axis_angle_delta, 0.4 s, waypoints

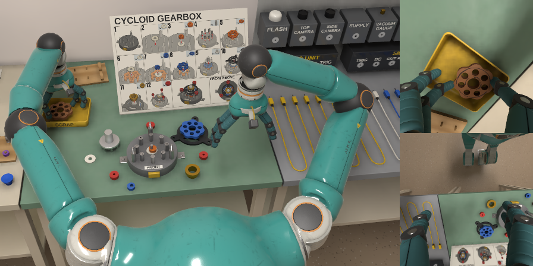R 346 -135 205, 0 0 -100, 0 100 0, 126, tips 0 -75 146, 12 74 147, -12 74 147. L 680 340 33, 0 0 -100, -46 89 0, 77, tips 0 52 146, 12 -54 147, -12 -29 146. Base. Camera -459 116 1081, 68 -12 -72, -14 -99 4

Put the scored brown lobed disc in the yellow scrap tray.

right position: 0.0 0.0 0.0
left position: 0.0 0.0 -1.1; rotation: 0.07 0.13 -0.99 0.9; gripper: 6.2; thumb: 0.0 -0.7 0.1; index: 0.0 0.0 0.0; middle: 0.0 1.1 -0.2
base: 0.0 0.0 0.0
